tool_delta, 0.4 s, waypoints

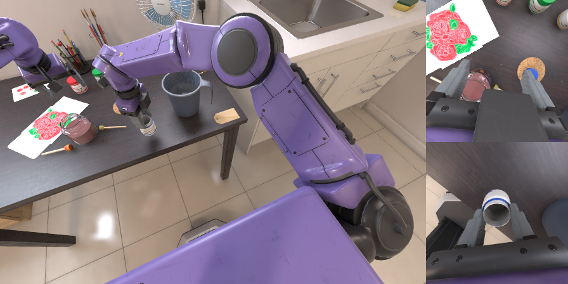R -238 475 381, 0 100 0, 19 0 98, 44. L -502 412 469, -20 93 31, 84 0 54, 92. Camera 576, 0 85 52, 100 0 0

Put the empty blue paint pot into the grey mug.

R452595378500500500490 L500500500
